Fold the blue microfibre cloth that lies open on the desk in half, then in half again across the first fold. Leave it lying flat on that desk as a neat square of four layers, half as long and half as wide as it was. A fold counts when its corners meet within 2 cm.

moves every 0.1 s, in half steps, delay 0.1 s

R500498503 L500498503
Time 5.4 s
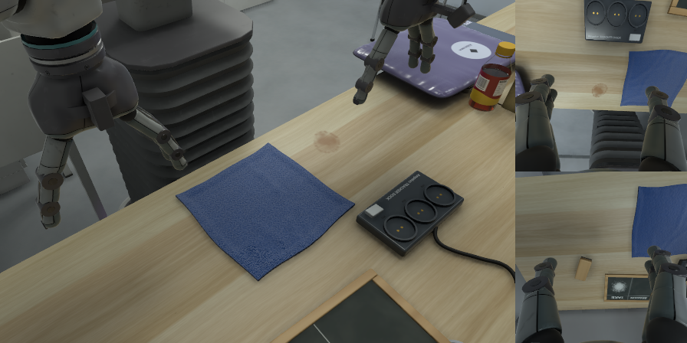C543 R461579323500600500577500564126t500425646i512574647m488574647e386467344 L553581381500600500423500436126t500575645i512426647m488426647e585535469

R500504503e516500501 L500506503
R499520501e527500506 L499522501e504528493
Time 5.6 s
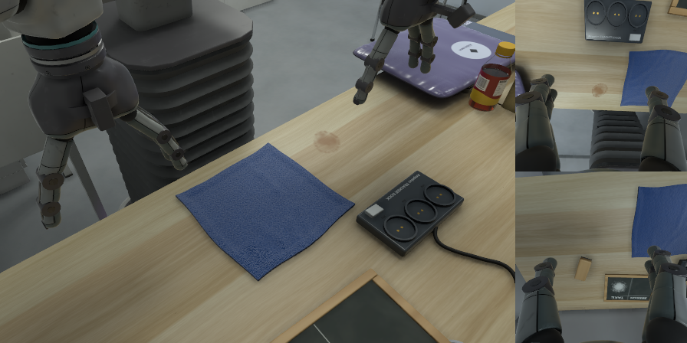C543 R461579323500600500577500564126t500425646i512574647m488574647e386467344 L553581381500600500423500436126t500575645i512426647m488426647e585535469

R499538501e536508508 L499538501e508546491
R501542501e533516508 L501542501e511554491
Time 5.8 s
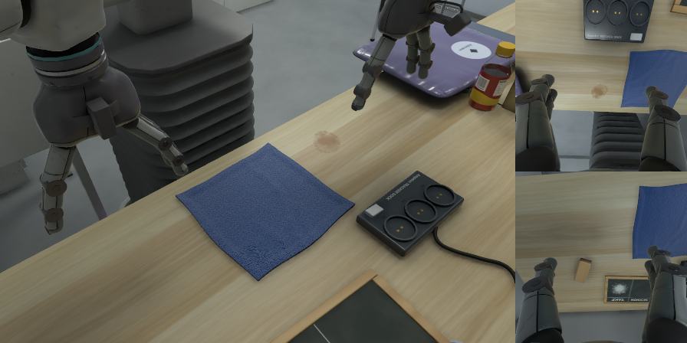C543 R461583323500600500577500564126t500425646i512574647m488574647e388467345 L553585381500600500423500436126t500575645i512426647m488426647e585538469

R501530501500500500500e528514511 L501532501e511548491
R499514501e524502516 L499514504e508532494
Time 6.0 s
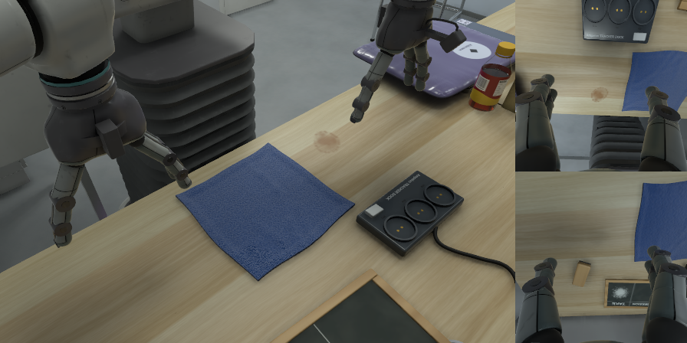C543 R461588323500600501577500564126t500425646i512574647m488574647e392468346 L553590381500600500423500436126t500575645i512426647m488426647e586544468

R496498504e518492513 L499496504
R496492504e513492504
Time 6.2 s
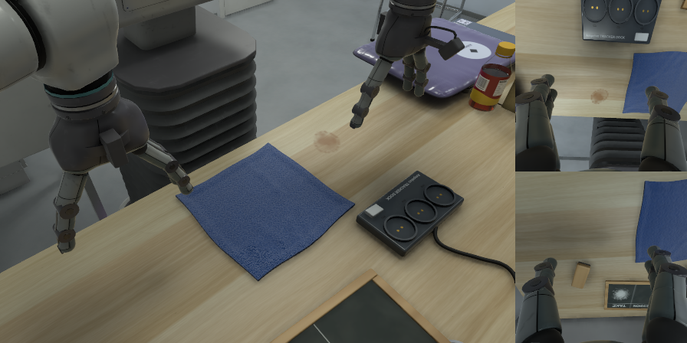C543 R461590323500600500577500564126t500425646i512574647m488574647e394469348 L553592381500600500423500436126t500575645i512426647m488426647e588548467

hold
hold
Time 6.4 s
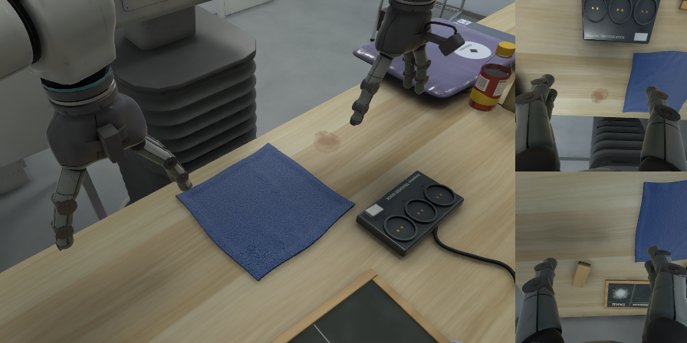C543 R461588323500600500577500564126t500425646i512574647m488574647e395467349 L553591381500600500423500436126t500575645i512426647m488426647e588548467

hold
R503502508500492500500t500504500i500496500m500496500 L492500503500492500500t500495500i500505500m500505500
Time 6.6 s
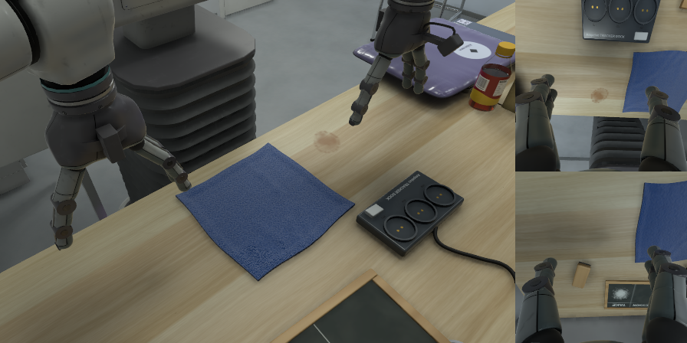C543 R461589323500600500577500564126t500425646i512574647m488574647e395467349 L553591381500600500423500436126t500575645i512426647m488426647e587548467

R502504518499484499500t500510500i500490500m500490500e495514488 L481502507500484500500t500490500i500510500m500510500
R503506527499478499500t500512500i500489500m500489500e488522481 L472504510500478500500t500488500i500512500m500512500
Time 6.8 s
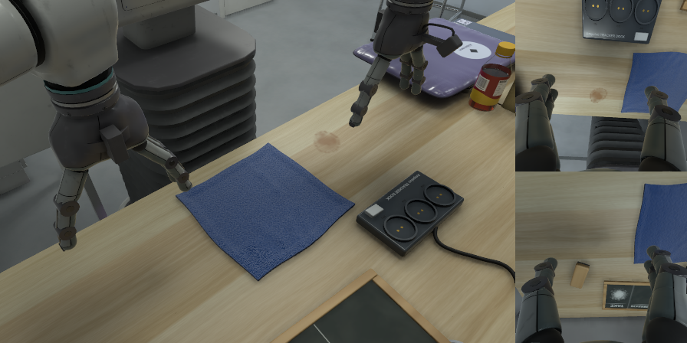C543 R462590324500600500574500567126t500427646i512571647m488571647e395467349 L552591382500600500426500433126t500572646i512429647m488429647e587548467

R503506530500474500500t500510500i500489500m500489500e486528477 L467506510500474500500t500490500i500511500m500511500
R506510535500468500500t500508500i500489500m500489500e484536473 L461510511500470500500t500492500i500511500m500511500
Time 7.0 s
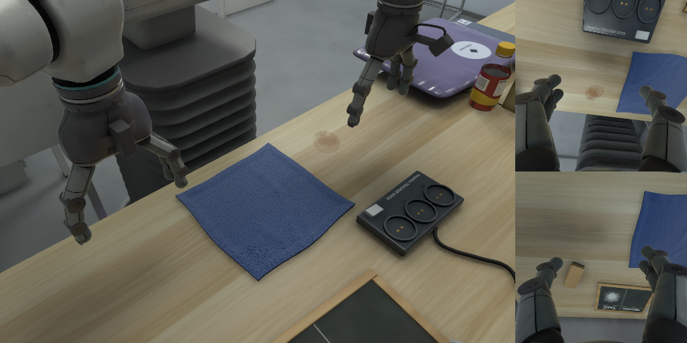C543 R462590327500600500568500573111t500436646i512563647m488563647e393469347 L548592383500600500432500427110t500564646i512437647m488437647e587549467

R508514539500464500500t500506500i500489500m500489500e484544467 L458512511500464500500t500494500i500511500m500511500
R507514541500464500500t500506500i500489500m500489500e484546467 L457512512500462500500t500494500i500511500m500511500
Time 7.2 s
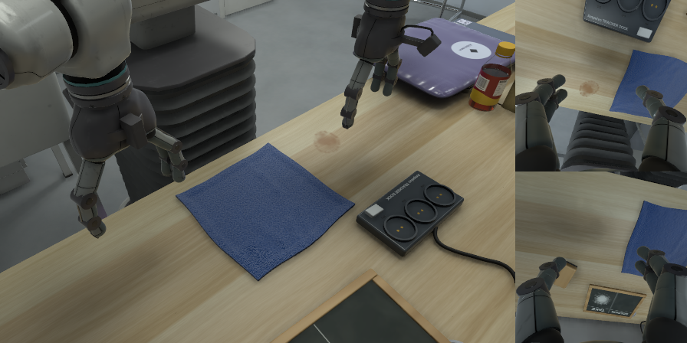C543 R463592331500600500558500581100t500440646i512557647m488557647e391473345 L544594384500600500441500419100t500560646i512443647m488443647e587550466

R507512541500464500500t500506499i500489499m500489499e488546468 L455512514500462500500t500494500i500511500m500511500
R507514541500462500500t500507500i500489500m500489500e498542472 L455514514500464500500t500493500i500511500m500511500
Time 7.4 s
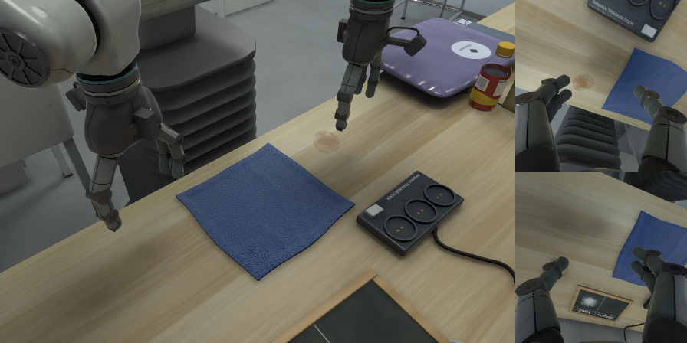C543 R464594335500600500546500589090t500444646i512551647m488551647e388478341 L539595385500600500454500411090t500556646i512450647m488450647e586552465

R508516539500462500500t500507500i500489500m500489500e513526479 L457514512500464500500t500492500i500511500m500511500
R508518539500462500500t500508500i500488500m500488500e519520482 L457516512500462500500t500492500i500512500m500512500
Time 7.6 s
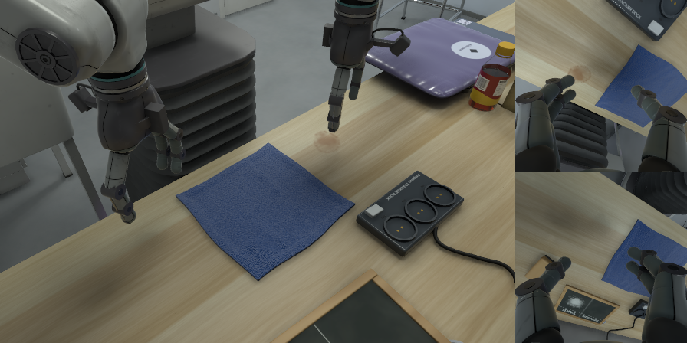C543 R465596339500600500533500594080t500448646i512544647m488544647e387482338 L535597386500600500467500406079t500552646i512456647m488456647e585554464

R507516541500462500500t500509500i500488500m500488500e514528481 L458516514500462500500t500491500i500512500m500512500
R505518539500464500500t500509500i500489500m500489500e519526482 L458516514500462500500t500491500i500511500m500511500
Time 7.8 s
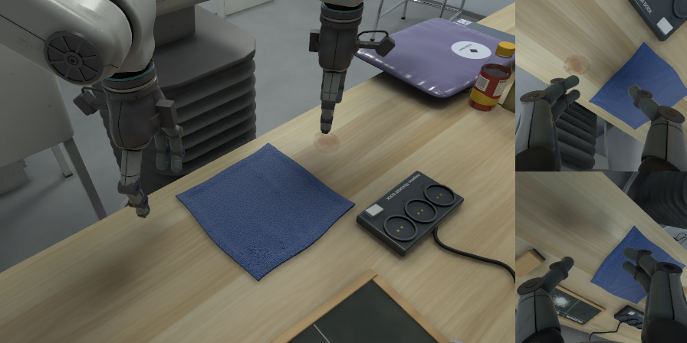C543 R466598343500600500519500598068t500452646i512537647m488537647e389484337 L530599387500600500481500402068t500548646i512463647m488463647e584556463

R506520538500464500500t500509500i500495500m500495500e525518484 L457516512500464500500t500491500i500505500m500505500
R508520539500462500500t500510500i500495500m500495500e523526480 L457518512500462500500t500491500i500504500m500504500
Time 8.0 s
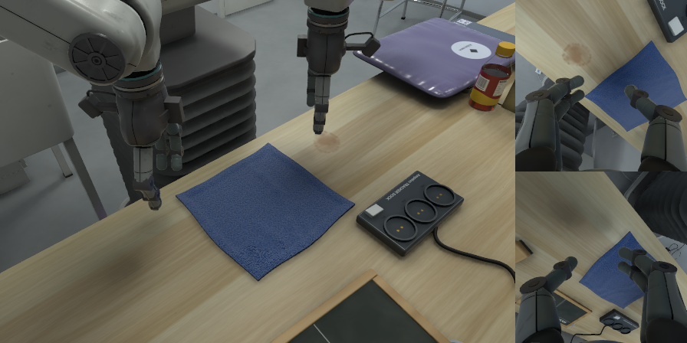C543 R466600347500600500505500600057t500458646i512531647m488531647e390487335 L525601389500600500495500400056t500542646i512469647m488469647e582558462

R506520538500462500500t500512500e523528480 L458520514500462500500t500488500e491510489
R506522535500464500500t500502499i500496499m500496499e523526483 L461520514500464500500t500497499i500504499m500504499e495498488
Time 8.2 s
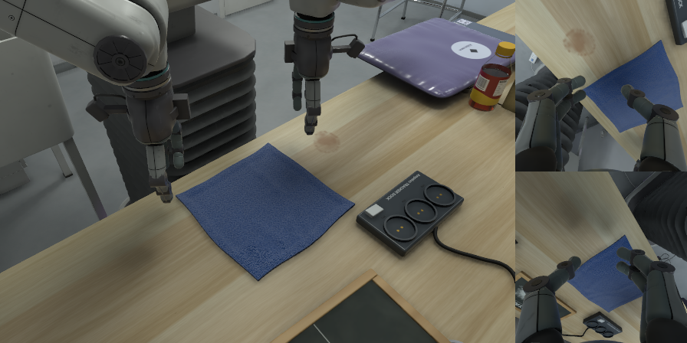C543 R467603351500600500490500600049t500463646i512530647m488530647e393489333 L521603390500600501510501400050t500537646i512470647m488470647e581561460

R506524535500464500500t500509498i500492498m500492498e523532480 L461520511499464501500t500491498i500509498m500509498e492506488
R505524534500462500500t500503500i500500499m500500499e527528484 L461522511499462501500t500497500i500501500m500501500
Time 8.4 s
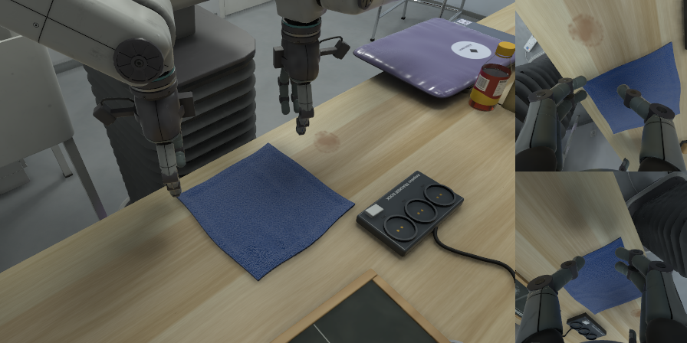C543 R468606355499600500476500597044t500467646i512527646m488527646e395492331 L516606391500600500524500403043t500533646i512472647m488472647e580560459

R506524532499462499500t500508499i500496500m500496500e532516488 L462524512500462500500t500492498i500504499m500504499
R505526531500466500500t500500501i500504501m500504501 L465524512500466500500t500500501i500496501m500496501
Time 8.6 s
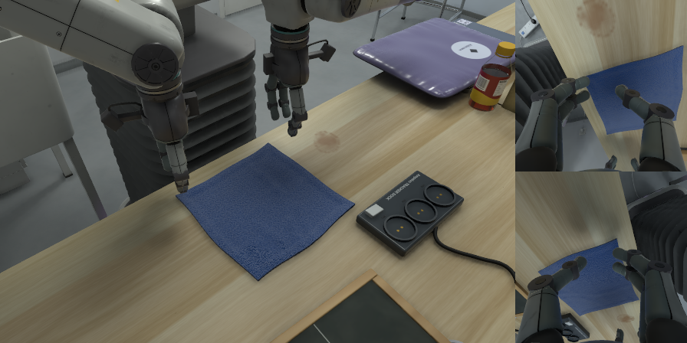C543 R469609358500600500462500592037t500471645i512525646m488525646e398495329 L512609392500600500538500407037t500529645i512475646m488475646e579562457

R503524527500470500500e526522489 L469522510500470500500
R504522522500472500500e516536485 L475522510500472500500t500502501
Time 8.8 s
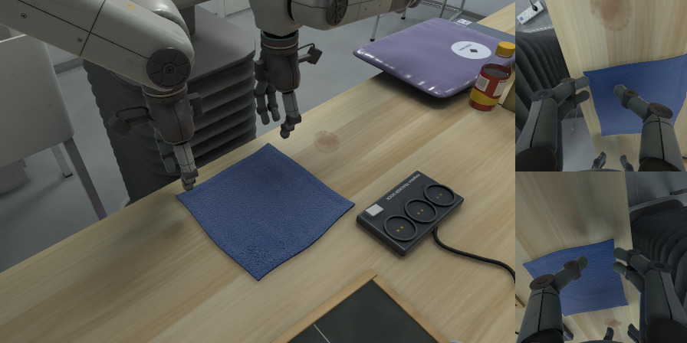C543 R469612362499600500451500587036t500472645i512525646m488525646e402496328 L508611393500600500549500413036t500528645i512475646m488475646e577565456

R502518518500476500500t500499500 L479518508500476500500
R502514515500480500500 L482514505500480500500
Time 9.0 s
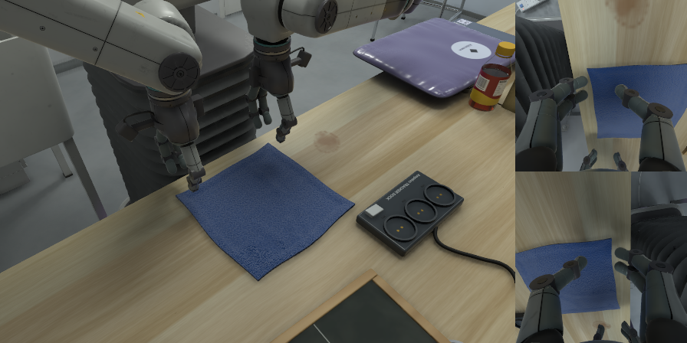C543 R470614364499600500442500582040t500471646i512528646m488528646e404500327 L506614394500600500558500418039t500529646i512473647m488473647e575568456

R502512513501484499500 L486512506500484500500
L493506505
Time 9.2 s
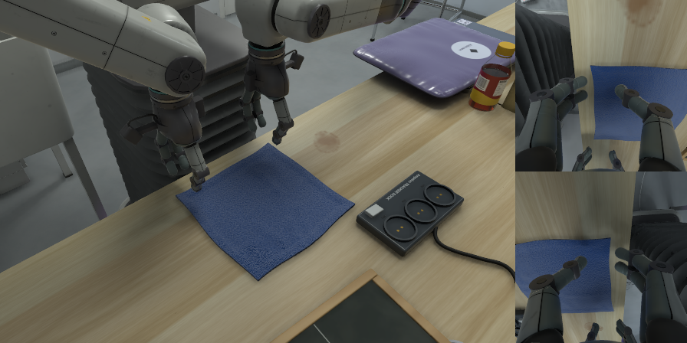C543 R470616365499600500436500577040t500471645i512528646m488528646e406501326 L504616394500600501564500423039t500529646i512472647m488472647e574570455

R500500503499498499500
hold
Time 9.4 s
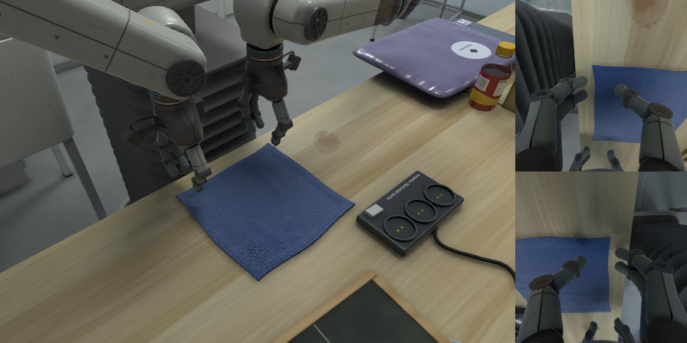C543 R470617365500600500435500576040t500471645i512528646m488528646e407501326 L503617395500600500565500424040t500529646i512472647m488472647e573570455

hold
hold
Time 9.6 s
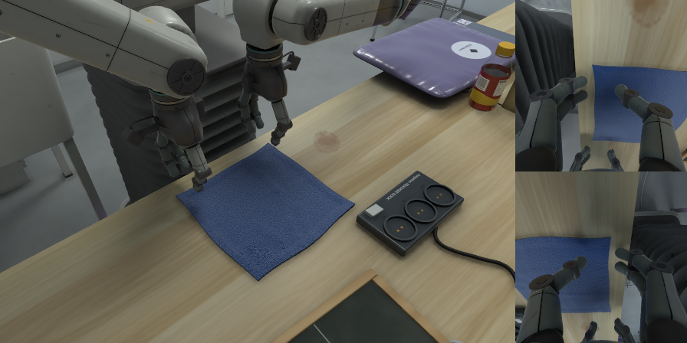C543 R470617365500600500435500576040t500471645i512528646m488528646e407501326 L503617395500600500565500424040t500529646i512472647m488472647e573570455

hold
R499496504 L500496503
R499494504
L500496503
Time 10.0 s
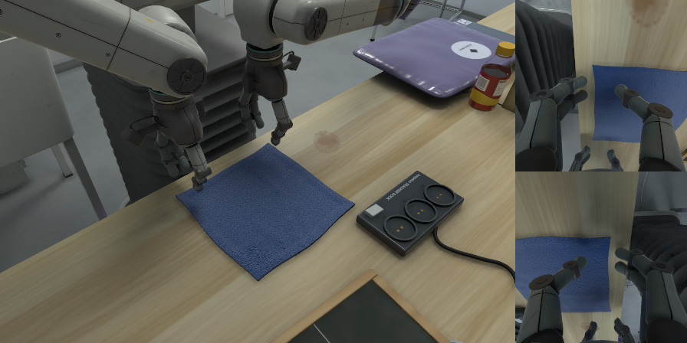C543 R470617366500600500435500576040t500471645i512528646m488528646e407501326 L503616395500600500565500424040t500529646i512472647m488472647e574570455

hold
hold
R499516501 L500516500
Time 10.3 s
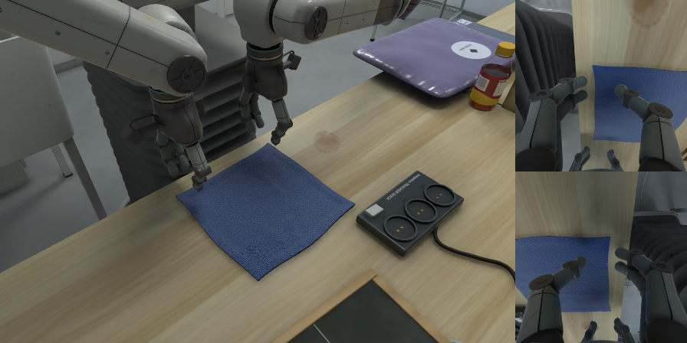C543 R470616366500600500435500576040t500471645i512528646m488528646e407501326 L503616395500600500565500424040t500529646i512472647m488472647e574570456

R500534500 L500532500500498500500
R500538500 L500538500
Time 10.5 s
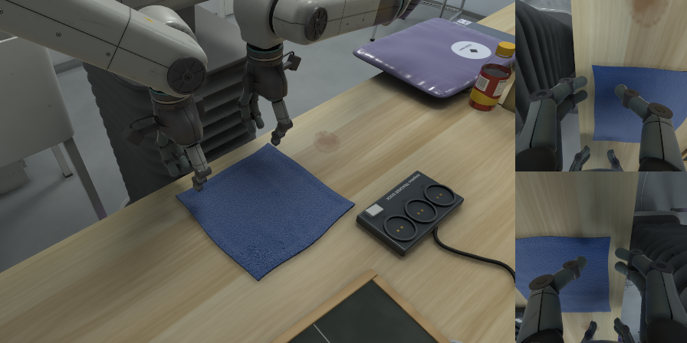C543 R470618366500600500435500576040t500471645i512528646m488528646e408501326 L503618395500600500565500424040t500529646i512472647m488472647e573571456

R500532500500500500500 L500534500
R499528501 L500530503
